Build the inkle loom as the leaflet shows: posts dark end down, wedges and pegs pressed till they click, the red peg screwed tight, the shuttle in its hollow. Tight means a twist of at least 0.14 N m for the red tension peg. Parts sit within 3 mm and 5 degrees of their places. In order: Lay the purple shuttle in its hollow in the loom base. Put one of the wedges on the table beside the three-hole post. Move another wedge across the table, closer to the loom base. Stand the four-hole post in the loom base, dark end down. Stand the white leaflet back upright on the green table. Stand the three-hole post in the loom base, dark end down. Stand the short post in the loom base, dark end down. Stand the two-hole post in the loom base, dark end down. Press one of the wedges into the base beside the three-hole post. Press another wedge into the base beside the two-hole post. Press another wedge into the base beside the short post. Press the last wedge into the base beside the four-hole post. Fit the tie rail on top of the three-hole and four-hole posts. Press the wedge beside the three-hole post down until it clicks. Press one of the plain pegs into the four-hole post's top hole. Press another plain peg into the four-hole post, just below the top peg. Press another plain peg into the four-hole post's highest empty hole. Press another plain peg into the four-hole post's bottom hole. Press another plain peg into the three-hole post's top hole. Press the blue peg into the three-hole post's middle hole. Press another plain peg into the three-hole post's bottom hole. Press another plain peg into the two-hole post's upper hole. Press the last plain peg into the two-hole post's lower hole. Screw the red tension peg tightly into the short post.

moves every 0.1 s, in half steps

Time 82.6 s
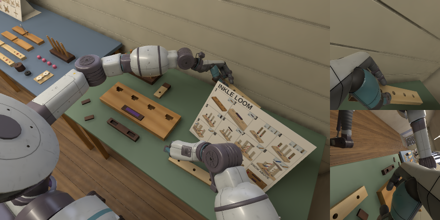C553 R514680331510587549402499521025t524526633i525590635m509555592e554643193 L575669415556555437429493430009t521460652i523418654m509444579e411645416

L497388497496512506500e521450494
R500500500 L493388494496512506500e519444493
L485390482496512508500e511444494
L474394469496512508500e499446498
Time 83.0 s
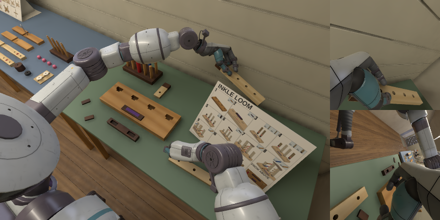C553 R514680330509587549402499521025t524526633i525590635m509555592e554643193 L574650414549555432424488436009t521460652i523418654m509444579e414634415

L460412455496510506500e478452508
L447434443498508505500e455460517
L434464431499506503500e437472526
L428488422e428482529
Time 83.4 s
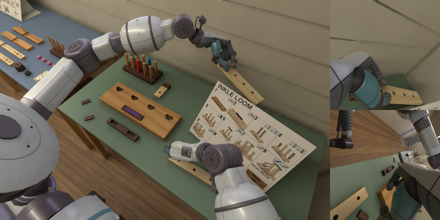C553 R514680330509587549402499521025t524526633i525590635m509555592e554643193 L563633402542556429421484441009t522460652i523418654m509444579e407626418

L427514419498500501500e419490528
L429530418499498498500e422494525
L433542418501496497500
L438556421502494495500
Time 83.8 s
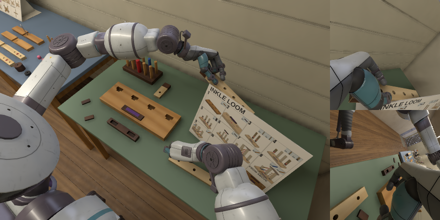C553 R514680330509587549402499521025t524526633i525590635m509555592e554643193 L551637388544556430422485439009t522460652i523418654m509444579e391623423

L449568425502490493500
L458584433503486490500
L466592438505484490500
L473596444505482490500
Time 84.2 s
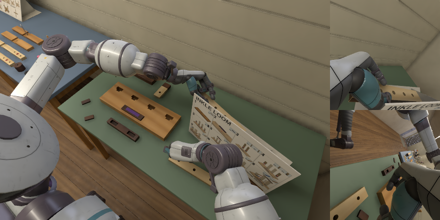C553 R514680330509587549402499521025t524526633i525590635m509555592e554643193 L540653372554555437428492431009t522460652i523418654m509444579e382628425

L478590453505482490500e497600503
L483576460503486490500e500596500
L487560466503488490500e504584494
L492548473502492493500e504568494
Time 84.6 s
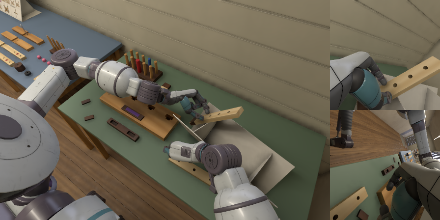C553 R514680330510587549402499521025t524526633i525590635m509555592e554643193 L536669364564553445436498423009t523459651i523417654m509444579e382646426

L498528484502494495500
hold
L501504497
hold
